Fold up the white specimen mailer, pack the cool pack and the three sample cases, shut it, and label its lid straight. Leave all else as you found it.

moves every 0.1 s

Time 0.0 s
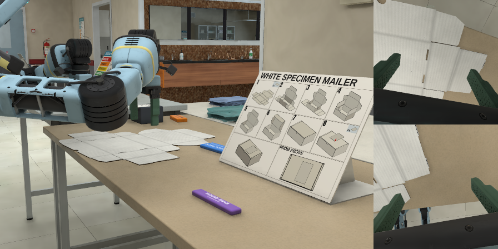C510 R470553544500600500556500417110e456530476 L405557629500600500444500583110e348534670

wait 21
R500499500 L500499500
R500494500e499495500 L500494500e500495500
R500487500e499487500 L500487500e499487499
R500480500e498481500 L500480500e498481498
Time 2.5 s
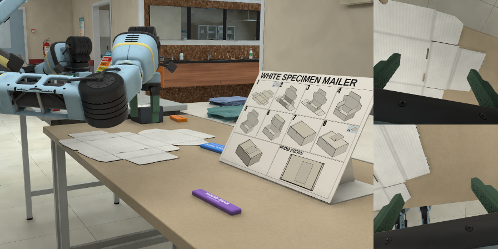C510 R470550544500600500556500417110e456528476 L405554629500600500444500583110e348531670

R500475500e498478501 L500476500e499477498
R500474500500500499500e498478501 L500474500500500499500e499476498
R500478500e498479500 L500478500e498477498
R500479500e498479500 L500479500e498477498
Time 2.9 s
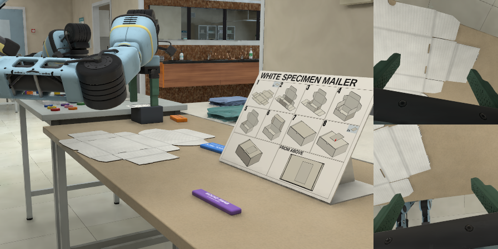C510 R470538544501600500556500417110e455518477 L405543629501600500444501583110e347520669

R500480500e498480500 L500480500e498478498
R500480500e498481500 L500480500e498479498
R500481500e497482500 L500481500501500500500e498479498
R500481500e497481500 L500481500e498478497
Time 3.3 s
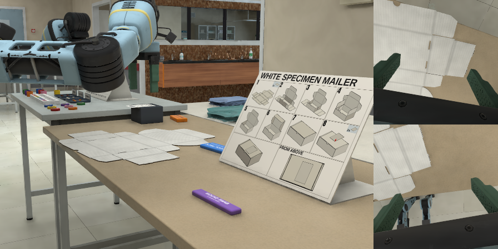C510 R470530544501600500556500417110e454509477 L405534629501600501444500583110e346511668

R500480500e497480500 L500480500500500500500e497477497
R500483500e496481500 L500483500e496479498
R500490500500500501500e496484498 L500490500e495482498
R500497500e497491499 L500498500499500501500e496490498
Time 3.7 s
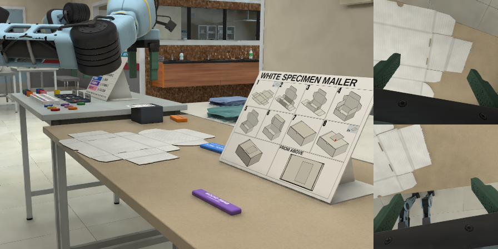C510 R469522544500600500556500417110e452500477 L405526629501600501444500583110e344501667

Le499498499
R500501500
hold
hold
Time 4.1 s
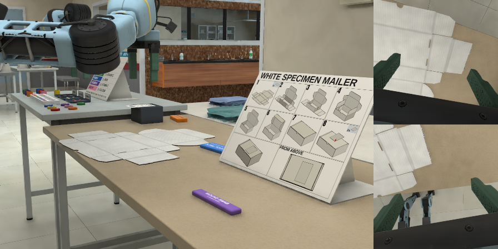C510 R470523544500600500556500417110e452500477 L405527629500600500444500583110e344501667

R498501508500500500495e501495504 L498502497501500498494
R496504517501500501484e502491508 L495506493502500497484e495497503
R494507526e503489514 L492511490503499496500e492493505
R492510532502499501490e503488518 L491513488504499494488e491492506
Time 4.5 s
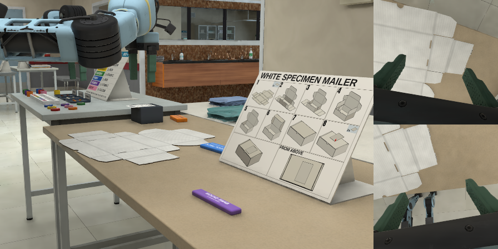C510 R468525551499600501556501417094e453497480 L403530626504600503443500582094e342500668

R490512533502499501500e503488519 L490516487505500493500e491493505
R491512532502500501489e502493521 L491516487505500493489e493494504
R492513532502499501500e502500523 L491516488504499494500e496499503
R492515531502499501490 L492516488504499494489
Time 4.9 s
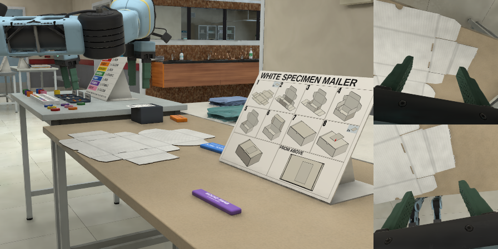C510 R464531565497600504557504418073e454494490 L399537621514598510443500582072e339498670

R493515529502500501500 L492516489504500493500
R493515527502500501489 L492517489504500493489
R493518526502499501500 L493518490504499494500
R493519527503499501490 L494517490504499494489
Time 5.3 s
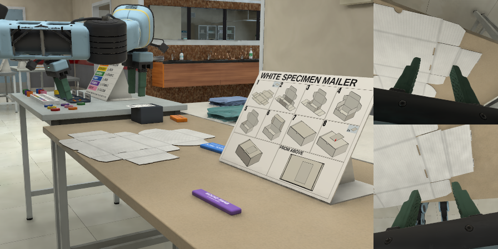C510 R460538578495600506558508419052e453498500 L395545616524596517442500581050e339502670

R494520525 L494517491505500494500
R494519524502500501489 L494517492505500494489
R494519522502499501500 L494518493504499493500
R494520522502499501490 L494519494504499493489
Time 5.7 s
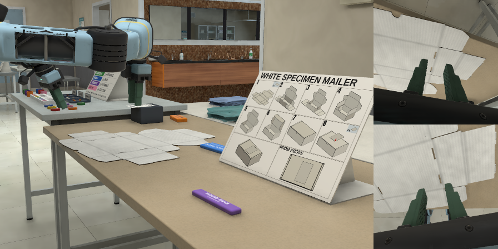C510 R458547589494599509558511419031e452503508 L393553612533591524441500581027e341507668

R494521521502499501500 L495518494505499494500
R494521520502499501490e495508514 L497517494505500494491
R495522518502500501500 L498518496504500493500e505505495
R495522517502500501489 L498519497504499493495e507499495
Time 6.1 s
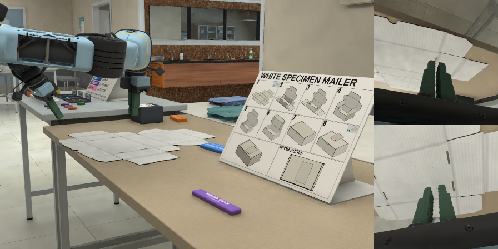C510 R455556598492599511559514420011e449507515 L391561610542586531441500580005e343511666

R495522517502499501500 L497519497503499495500e509497494
R496522516502499501500 L497519497502500497500e508497495
R496525515 L497521498e505504496
R496525514501500500500 L498522499e501510497
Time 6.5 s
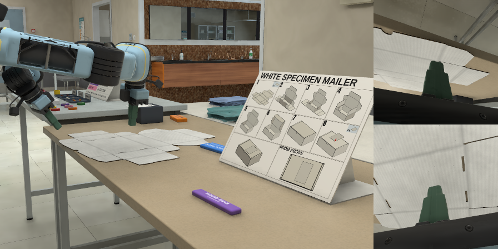C510 R453567605490599513559517421000e446513521 L390570609546582534440500580000e346511664

R497527513 L497523498500500500500e499513496
R499528511 L498521498
R498524507 L498518499
R498517504 L498513500
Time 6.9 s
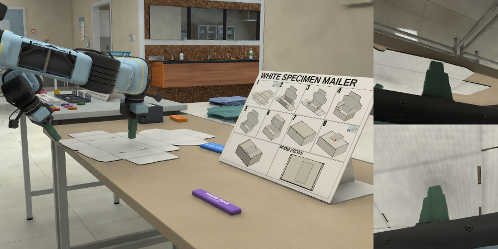C510 R452579609489599514559517421000e443518527 L389579608546582534440500580000e346517662

R499507502 L500506500
hold
R500500500
hold
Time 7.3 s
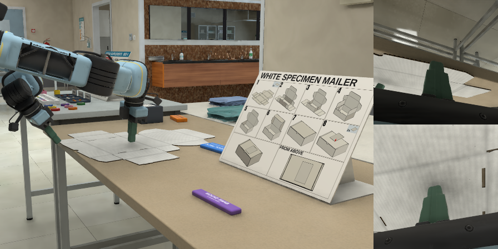C510 R451581610490599514559517421000e442519527 L389581608546582534440500580000e346518662

L499501501
R500503501 L500504501
R500505501 L500509500
R499506500 L500512500
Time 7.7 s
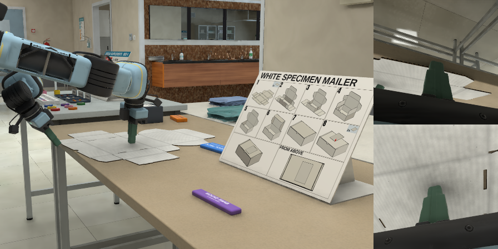C510 R451582610490599514559517421000e442519528 L389584608546582534440500580000e345519662

R500506500 L501513500
R500507500 L503511502
R500506500 L505508503
L507505505
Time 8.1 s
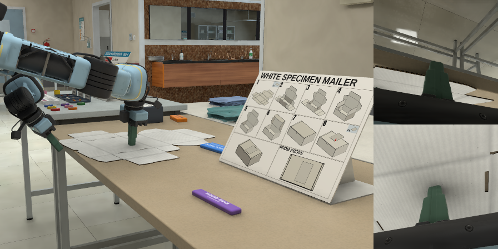C510 R451584610490598514559517421000e441520528 L390588609546582534440500580000e345521662

R500504500 L507502506
L505498504
L502495502
L501492501
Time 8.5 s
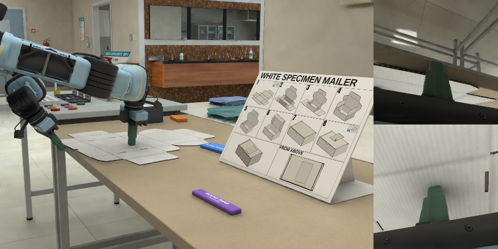C510 R451584610490599514559517421000e441520528 L392587611546582534440500580000e345520662

L501490501
L502489501
L504489502
L506489503
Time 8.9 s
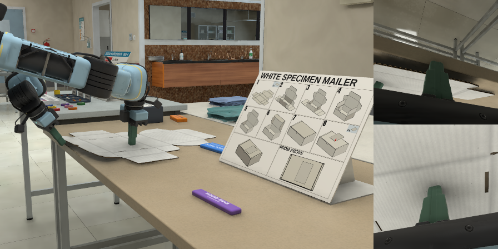C510 R452583610490598514559517421000e441520528 L392582611546582534440500580000e345517663

L507490504
R499506499 L507491504
L508491504
L509490505
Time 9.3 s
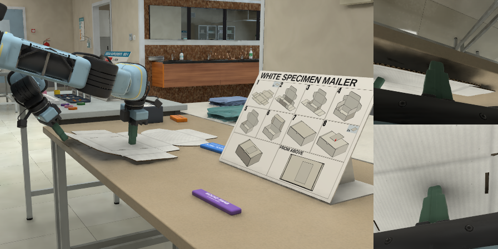C510 R452583611490598515559518421000e441520528 L394579613545583534440500580000e345514664

L509490506
L509491506
L509492506
L509493505
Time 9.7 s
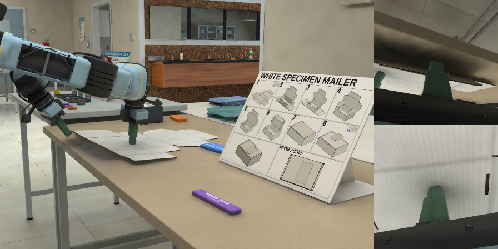C510 R452583611491598515559518421000e441520528 L397575615545582534440500580000e344511665

L507495503
L505497502
hold
hold
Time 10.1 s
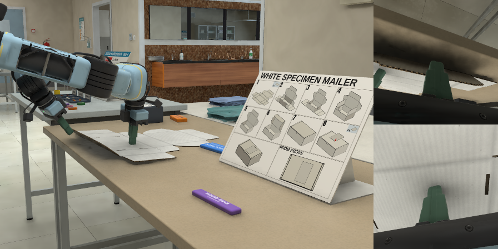C510 R452583611491598515559518421000e441520528 L398574615546582534440500580000e344510666

hold
L503500502
R498508496 L505500503
R498509496 L507498503
R498509497 L508497504
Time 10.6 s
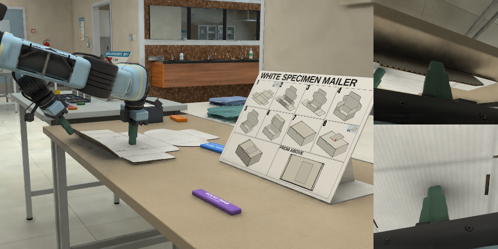C510 R452583611491598515559518421000e441520528 L399574616546582534440500580000e344510666

L509496504
L509494504
L508494504
L507495504
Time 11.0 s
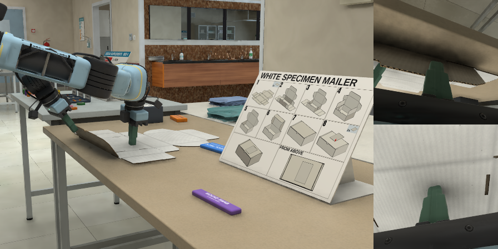C510 R452584611491598515559518421000e441520528 L402572618546582534440500580000e344508666

L508495505
L508495505
L508496505
L508497506
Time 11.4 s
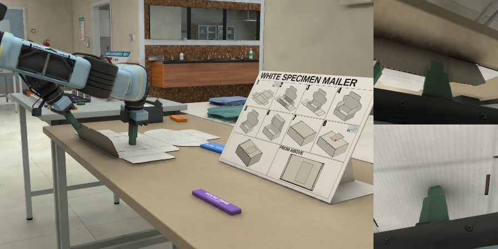C510 R452584611491598515559518421000e441520528 L404571619545582534440500580000e344507666

L508497506
L509497506
L509498506
L509499505
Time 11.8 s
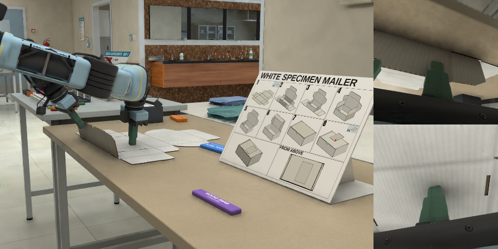C510 R452584611491598515559518421000e441520528 L407570621546582534440500580000e344506667

L509500505
L509500505
L507501504
L505501503
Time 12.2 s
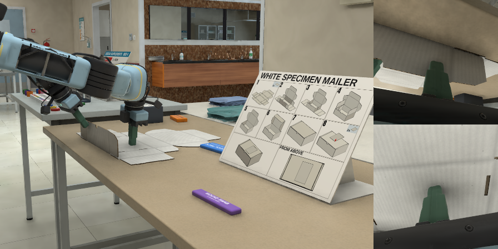C510 R452584611491598515559518421000e441520528 L410570623546582534440500580000e344505667

hold
L502501502
hold
hold
L503501502
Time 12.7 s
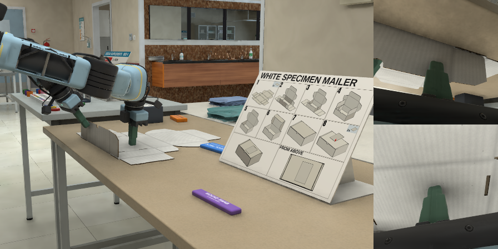C510 R452584611491598515559518421000e441521528 L411570623546582534440500580000e344505667

L505501503
L507502504
L508502505
L508503505
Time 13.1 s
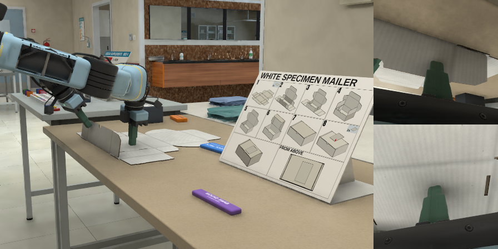C510 R452584611491598515559518421000e441520528 L413570625546582534440501580000e344505666

L508504505
L508504505
L508505505
L507506505
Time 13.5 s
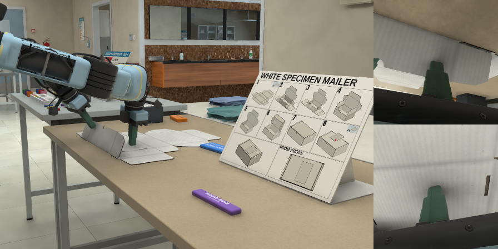C510 R452584611491598515559518421000e441520528 L416571626546582534440501580000e344505666

L507506504
L506506503
L504505502
hold
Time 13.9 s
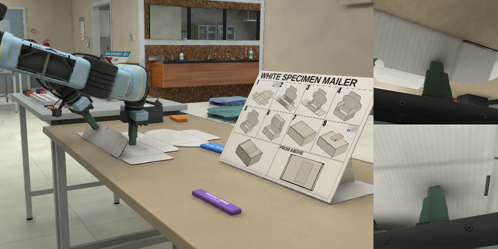C510 R452584611491598515559518421000e441520528 L418572628546582534440501580000e345506666

L501503501
hold
hold
L499500499
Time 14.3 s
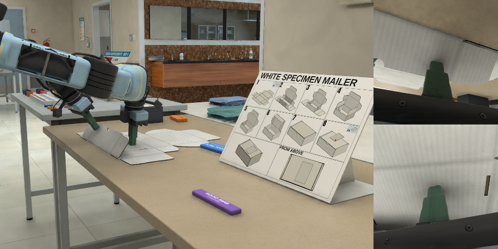C510 R452584611491598515559518421000e441521528 L418573628546582534440501580000e345506666

L496499498
L494497497
L492496496
L491496495
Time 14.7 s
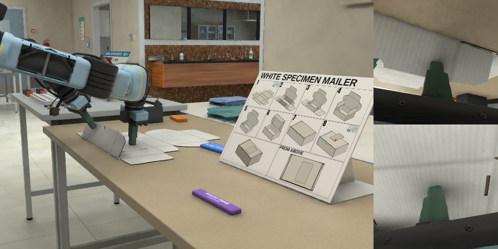C510 R452584611490598515559518421000e441521528 L415571626546582534440501580000e344505666

L491497495
L491498495
L492499495
L491499495
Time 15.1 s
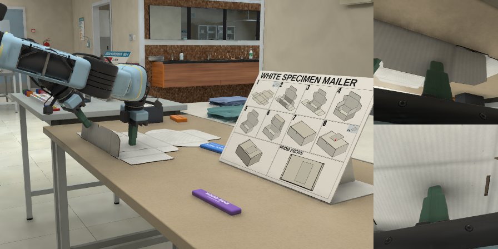C510 R452584611490598515559518421000e441520528 L411570624546582534440500580000e344505667

L490500494
L490500494
L491499494
L494499496
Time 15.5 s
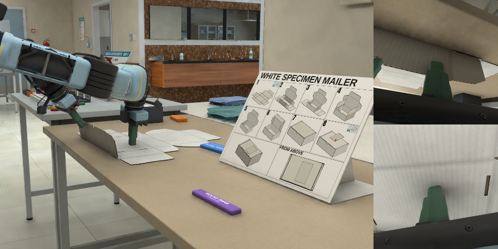C510 R452584611490598515559518421000e441520528 L407569621546582534440501580000e343506667

L496499497
L497500498
L499500499
hold
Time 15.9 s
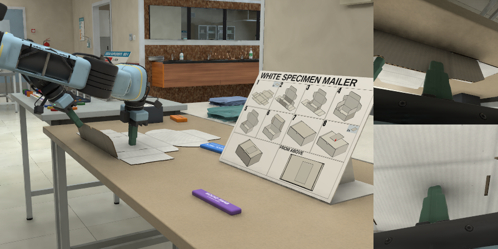C510 R452584611490598515559518421000e441520528 L405569620546582534440500580000e343506667

hold
L503501502
L506501503
L508501505
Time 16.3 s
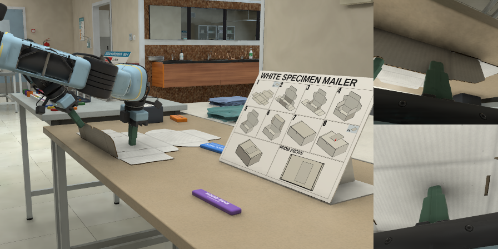C510 R452584611490598515559518421000e441520528 L407569621546582534440500580000e343506667

L510500506
L511500507
L511501507
L510501507
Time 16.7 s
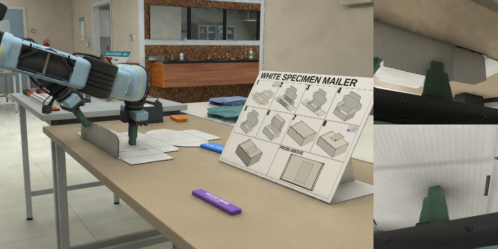C510 R452584611490598515559518421000e441520528 L411569624546582534440500580000e344505667

L510502507
L511503507
L512504506
L511505506
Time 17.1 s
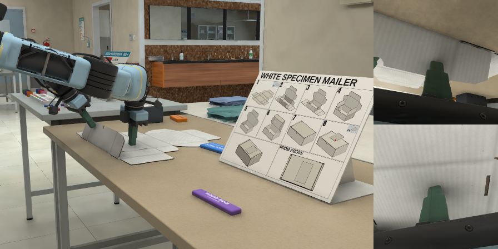C510 R452584611491598515559518421000e441520528 L416571627546582534440500580000e344505666

L510506505
L510507505
L509508505
L508509504
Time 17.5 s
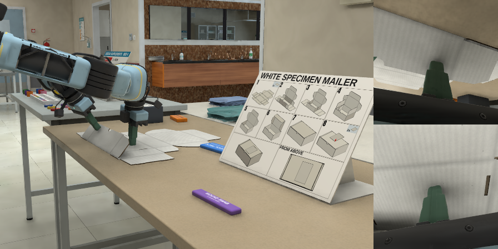C510 R452584611491598515559518421000e441520528 L420573629546582534440500580000e345507666

L508509504
L506509503
L505509502
hold
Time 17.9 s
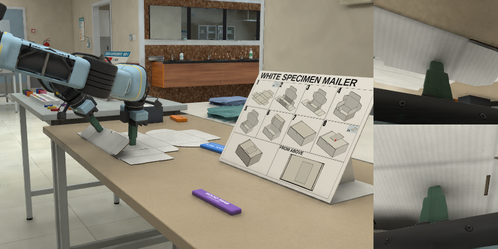C510 R452584611491598515559518421000e441520528 L421575630546582534440500580000e346508665

hold
L502506501
hold
hold
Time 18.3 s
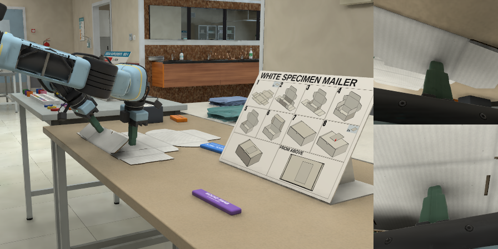C510 R452584611491598515559518421000e441521528 L421575630547582534440500580000e346508665

hold
L500502499
L498499498
L495496496
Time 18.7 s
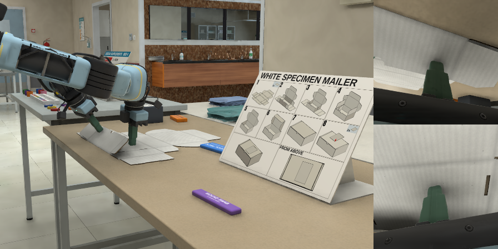C510 R452584611490598515559518421000e441521528 L421575630546582534440500580000e346508665

L492493494
L490492493
L490492494
L489493494e499493502
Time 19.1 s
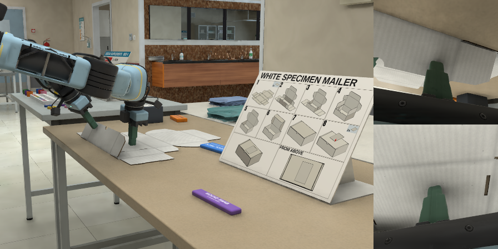C510 R452584611490598515559518421000e441521528 L416571627546582534440500580000e345506666

L489494494
L488495494
L488496494
L488496493
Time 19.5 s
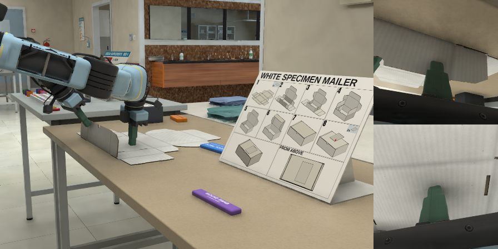C510 R452584611490598515559518421000e441521528 L411569624546582534440500580000e344504667

L488497493
L491498494
L494499496
L497500498
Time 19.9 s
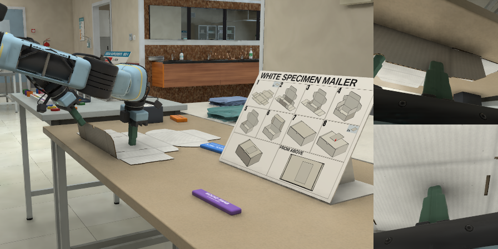C510 R452584611490598515559518421000e441521528 L407568621546582534440501580000e343504667

hold
hold
hold
L494499499
L488497497
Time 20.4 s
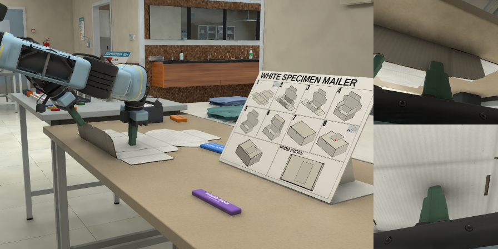C510 R452584611490598515559518421000e441521528 L406567621546582534440500580000e343504667

L485496497
L485496498
L485495499
L487496498
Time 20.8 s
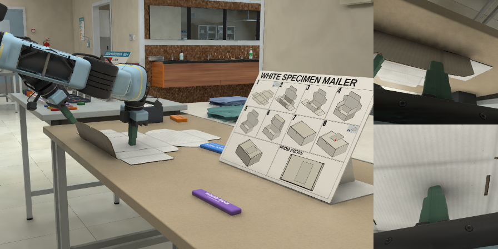C510 R452584611490598515559518421000e441521528 L399565620546582534440501580000e340504669

L493498498
L498500500
L500500500
hold
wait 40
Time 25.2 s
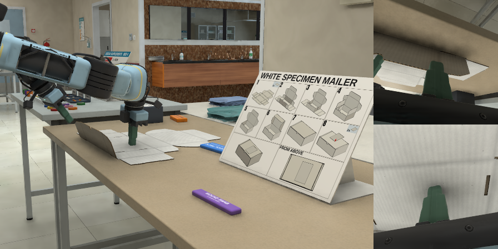C510 R452584611490598515559518421000e441521528 L397565620546582534440500580000e340504669

R499502498 L499499503498497500514
R499498498 L498497507496493500509
R500494500500501500500 L497494510493490500500
R500491501502502498500 L497492512490487499500
